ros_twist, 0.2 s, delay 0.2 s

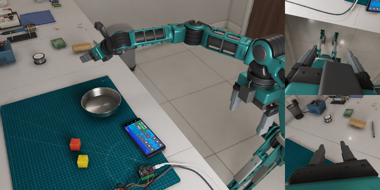R 593 -675 105, 45 -70 -56, -84 -54 0, 50. L 345 -32 197, 0 0 -100, 0 -100 0, 94. Camera 837 321 726, -34 -69 -64, -89 45 -1

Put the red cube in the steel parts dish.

right_twist: {linear: {x: 0.108, y: 0.174, z: 0.002}, angular: {x: 0.06, y: 0.05, z: 0.31}}
right_gripper: {position: 0.050}
left_twist: {linear: {x: 0.000, y: 0.000, z: 0.000}, angular: {x: 0.00, y: 0.00, z: 0.00}}
left_gripper: {position: 0.094}
